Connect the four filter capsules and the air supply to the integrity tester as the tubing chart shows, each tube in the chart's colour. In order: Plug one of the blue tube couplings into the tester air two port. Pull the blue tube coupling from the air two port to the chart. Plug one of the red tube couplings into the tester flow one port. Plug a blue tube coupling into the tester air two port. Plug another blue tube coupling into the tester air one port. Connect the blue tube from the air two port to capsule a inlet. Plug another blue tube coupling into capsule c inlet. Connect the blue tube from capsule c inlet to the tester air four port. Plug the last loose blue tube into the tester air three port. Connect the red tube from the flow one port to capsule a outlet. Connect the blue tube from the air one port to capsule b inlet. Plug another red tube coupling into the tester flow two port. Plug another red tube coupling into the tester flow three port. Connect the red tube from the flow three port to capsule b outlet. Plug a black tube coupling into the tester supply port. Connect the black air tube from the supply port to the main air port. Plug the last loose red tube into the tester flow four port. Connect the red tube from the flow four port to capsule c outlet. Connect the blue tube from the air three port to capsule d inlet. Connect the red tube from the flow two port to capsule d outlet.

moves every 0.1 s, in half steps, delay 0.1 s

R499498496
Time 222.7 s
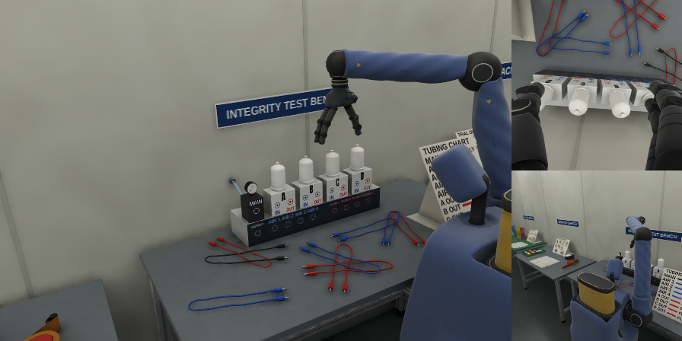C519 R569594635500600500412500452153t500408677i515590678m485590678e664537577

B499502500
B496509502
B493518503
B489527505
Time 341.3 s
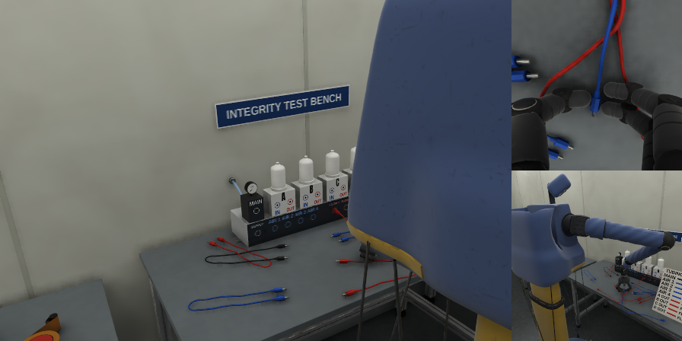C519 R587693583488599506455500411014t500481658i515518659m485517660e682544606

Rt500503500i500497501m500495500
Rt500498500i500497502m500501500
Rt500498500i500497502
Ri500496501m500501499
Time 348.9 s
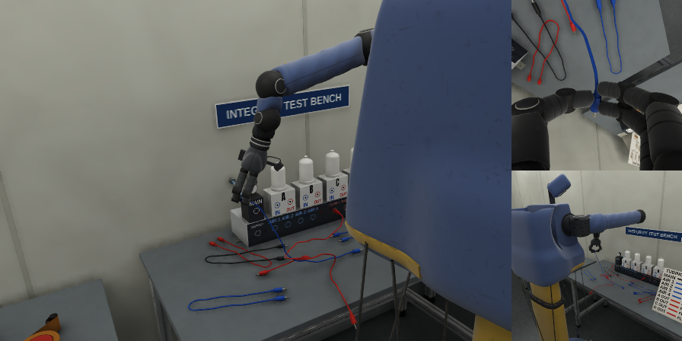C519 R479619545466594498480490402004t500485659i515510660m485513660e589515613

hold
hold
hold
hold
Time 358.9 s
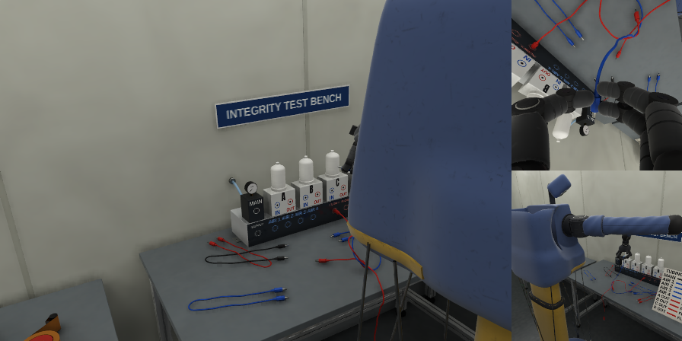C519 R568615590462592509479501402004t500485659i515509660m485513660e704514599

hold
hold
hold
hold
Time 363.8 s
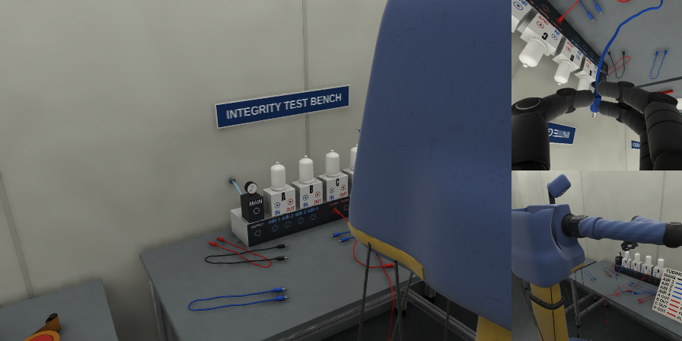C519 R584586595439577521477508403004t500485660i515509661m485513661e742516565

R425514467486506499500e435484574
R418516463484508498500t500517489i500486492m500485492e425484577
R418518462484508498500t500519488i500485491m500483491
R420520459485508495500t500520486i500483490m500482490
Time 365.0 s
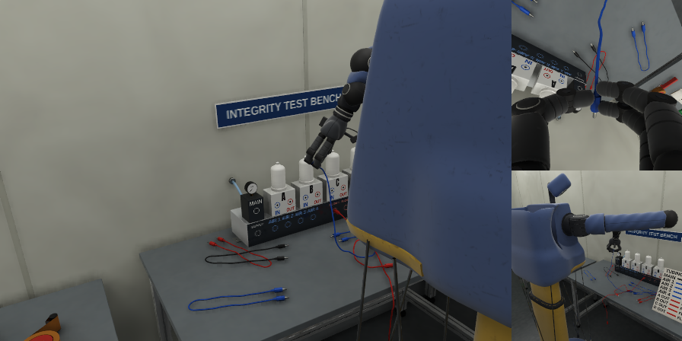C519 R536604577453588507457484411003t500485660i515508661m485513661e676510612

R432558478494512480500t500520487i500484490
R434554486496512480500
R441566490498514478500t500521485i500483489
R447572493498514478500m500481489e370516506
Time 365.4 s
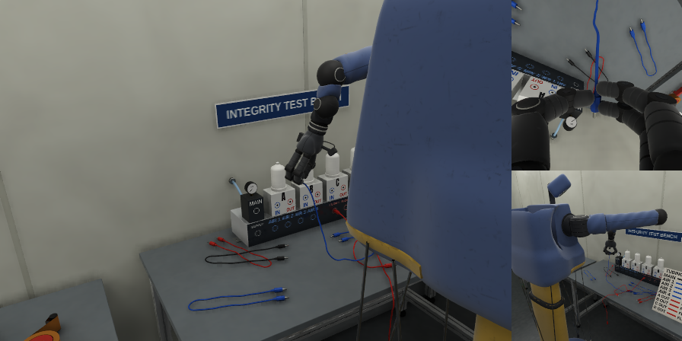C519 R522617573465594507448487416003t500485660i515508661m485513661e645511618

R452574499500512476500
R458576504502512476500
R464580505502514478500
R469578507500512484500
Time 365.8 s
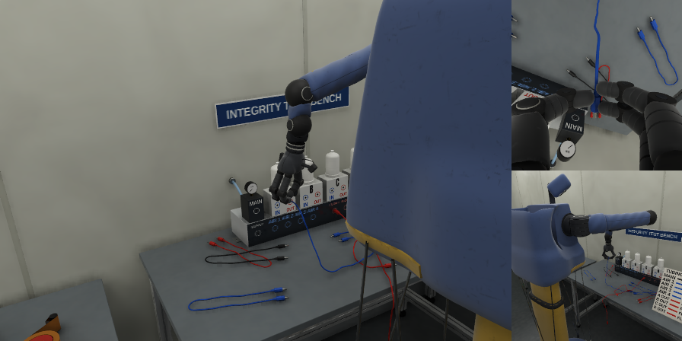C519 R512634574483598508439496421003t500485660i515508661m485513661e617515618

R474564506501510490500e443536489
R482548504502508496500e467530493
R490524501e485518495
Rt500520487i500484490m500482490
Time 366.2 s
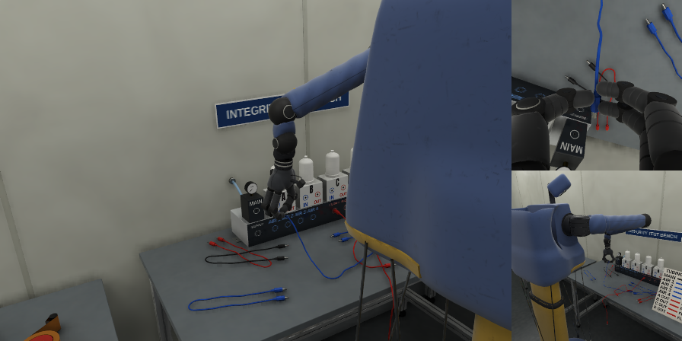C519 R508647576490599509433500426003t500485660i515508661m485513661e604522616

Rt500517489i500487492m500485492
R500498496t500516490i500488492m500486492
hold
hold
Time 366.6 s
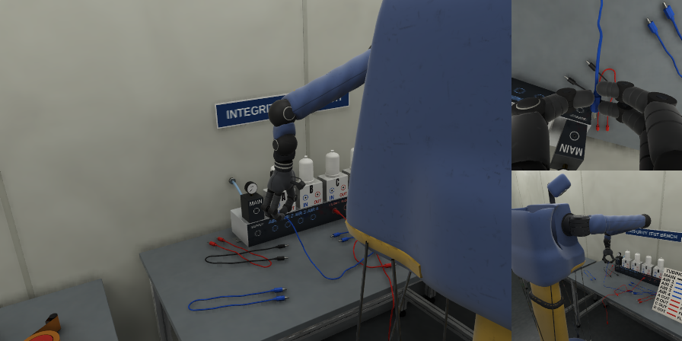C519 R508648576490599509433500426003t500485660i515508661m485513661e603523616

hold
hold
hold
hold
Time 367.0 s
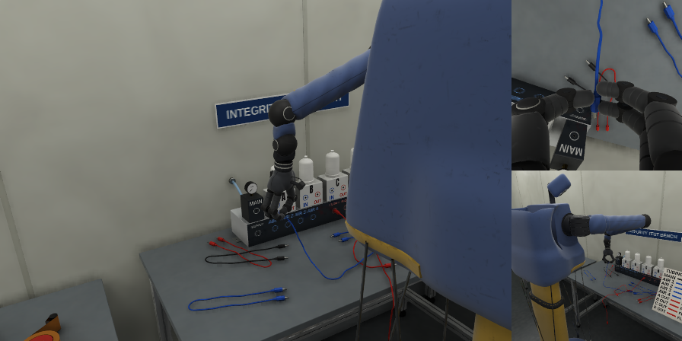C519 R508648576490599509433500426003t500485660i515508661m485513661e603523616

hold
hold
hold
hold
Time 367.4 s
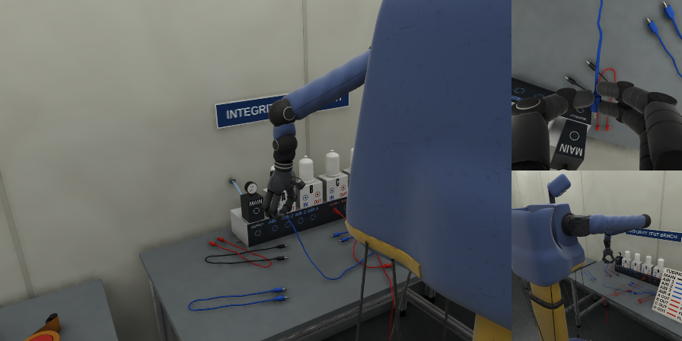C519 R508648576490599509433500426003t500485660i515508661m485513661e603523616

hold
hold
hold
hold
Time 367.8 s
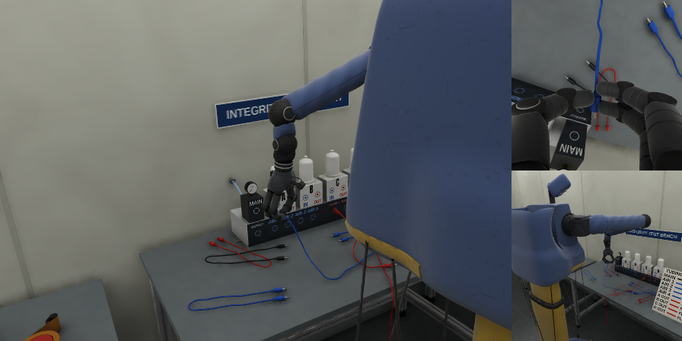C519 R508648576490599509433500426003t500485660i515508661m485513661e603523616

hold
hold
hold
hold
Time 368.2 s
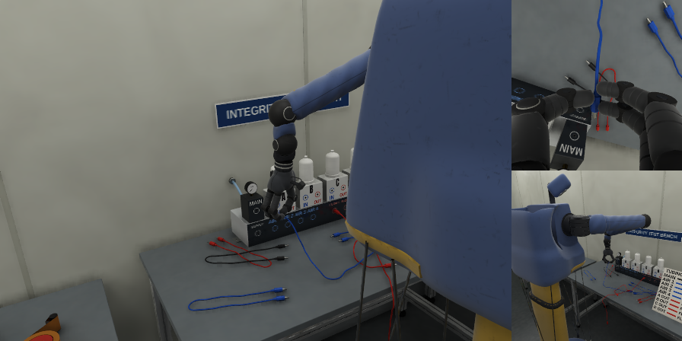C519 R508648576490599509433500426003t500485660i515508661m485513661e603523616

hold
hold
hold
hold
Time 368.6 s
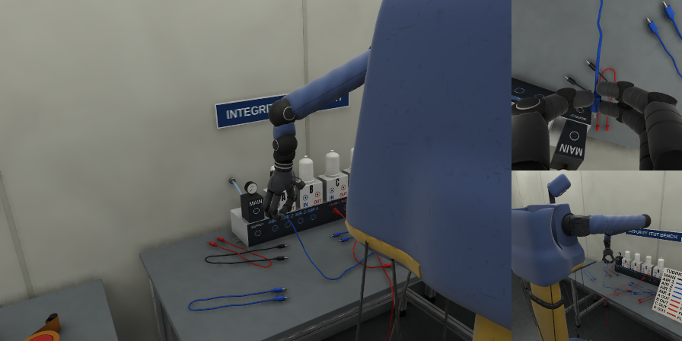C519 R508648576490599509433500426003t500485660i515508661m485513661e603523616

hold
hold
hold
hold
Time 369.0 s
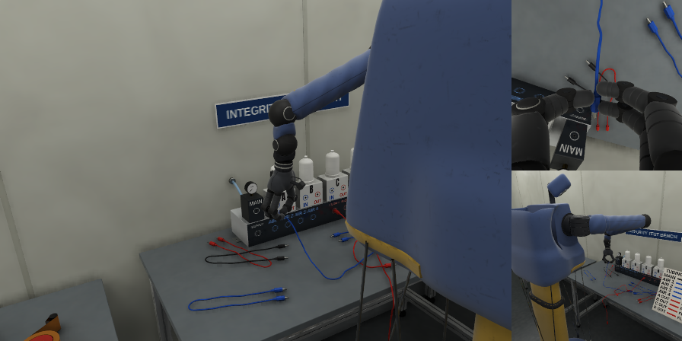C519 R508648576490599509433500426003t500485660i515508661m485513661e603523616

hold
hold
hold
hold
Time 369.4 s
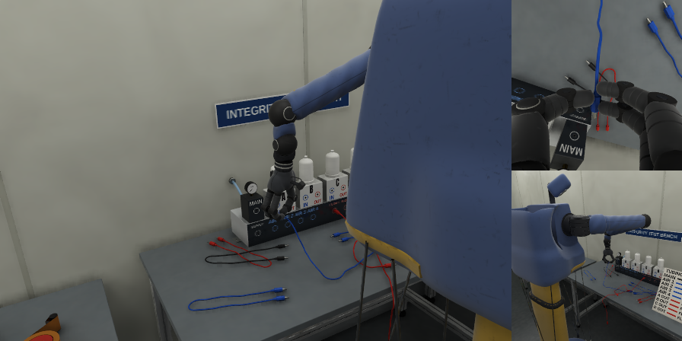C519 R508648576490599509433500426003t500485660i515508661m485513661e603523616

hold
hold
hold
hold
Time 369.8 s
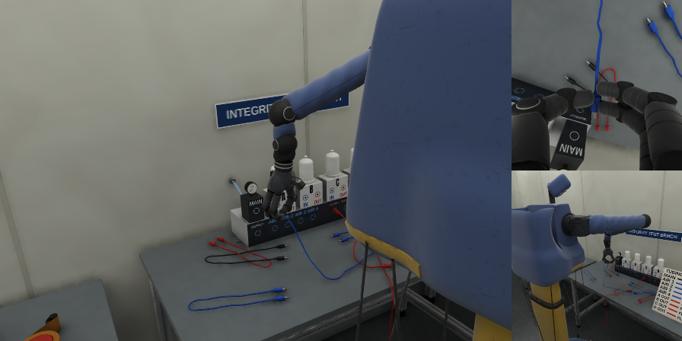C519 R508648576490599509433500426003t500485660i515508661m485513661e603523616

hold
hold
hold
hold
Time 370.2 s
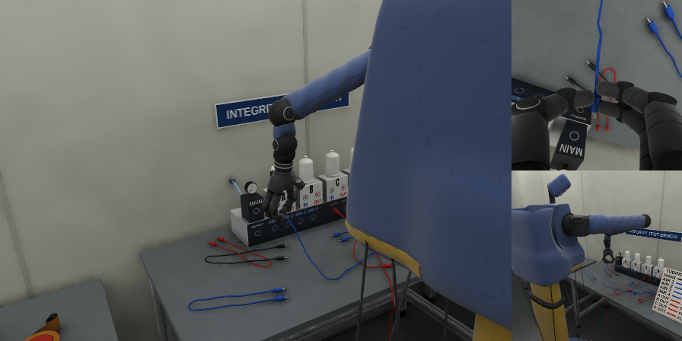C519 R508648576490599509433500426003t500485660i515508661m485513661e603523616

hold
hold
hold
hold
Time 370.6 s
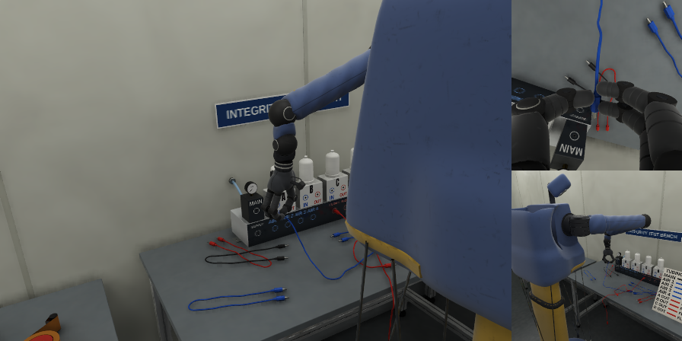C519 R508648576490599509433500426003t500485660i515508661m485513661e603523616

R511514513500506498500
R523532532498510496500
R539552555496516496500
R551564568496520496500
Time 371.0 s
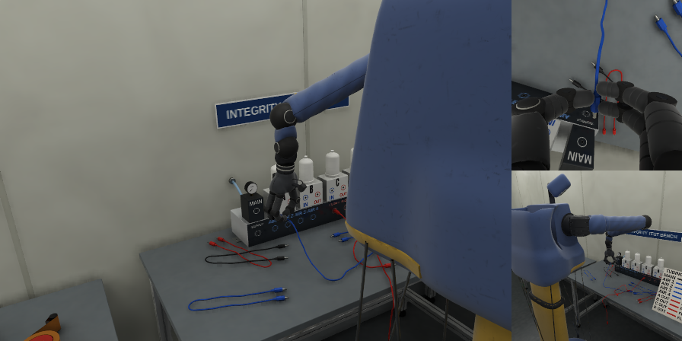C519 R511652581492599509429500429003t500485660i515508661m485513661e606525616

R558574577496524496500t500517489i500487492m500485492e561538504
R554574577496524496500t500518488i500485491m500484491e550536501
R545568574498522498500t500520487i500484490m500482490e544534500
R534562567498518498500t500521485i500483489m500481489
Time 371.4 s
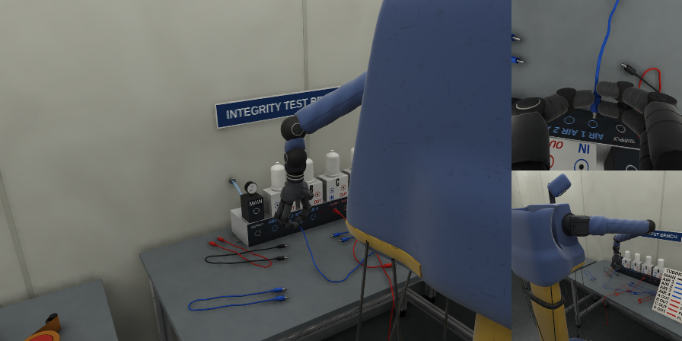C519 R522668597496600506419500442003t500485660i515508661m485513661e617533617

R516550559498512498500
R497536551500506500500
R488528543
R485520534
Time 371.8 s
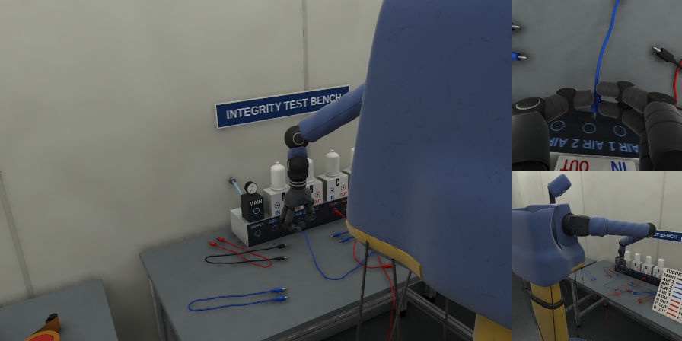C519 R525679610497600504414500448003t500485660i515508661m485513661e620539617

R488508517
Rt500518488i500486491m500484491
Rt500516490i500488492m500486492
hold
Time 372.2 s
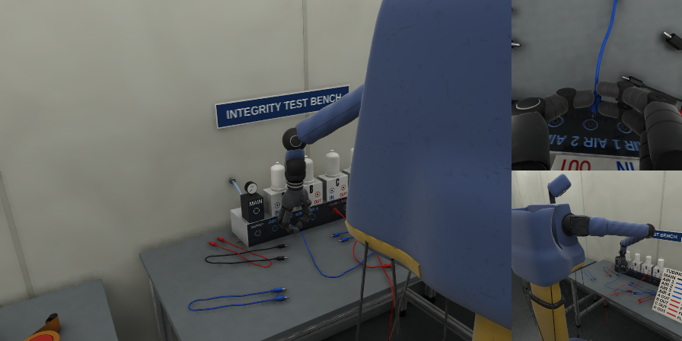C519 R523681613497600505414500448003t500485660i515508661m485513661e618540616

hold
hold
R498498504498502498500
R495498513498504498500
R494496517496506498500
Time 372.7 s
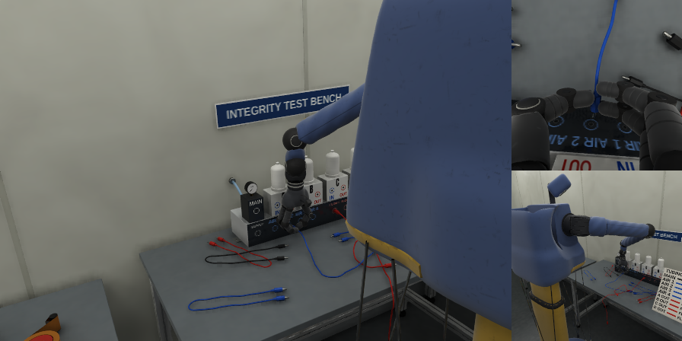C519 R523681614497600504414500449003t500485660i515508661m485513661e618541616

R493496515496504498500
R493500511498502498500
R495504507
R494504505
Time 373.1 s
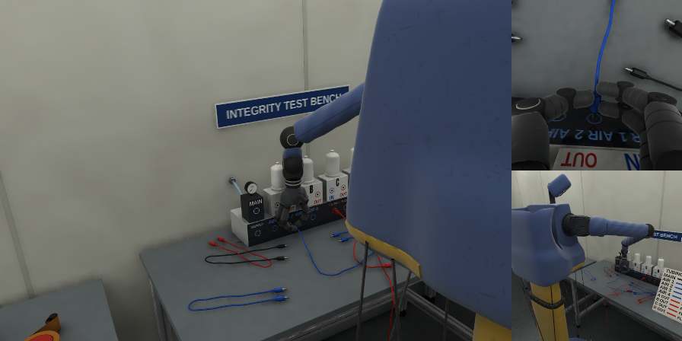C519 R522681617499600502413500451003t500485660i515508661m485513661e616541616

R496502502
R496502502
R498502502
R496498502
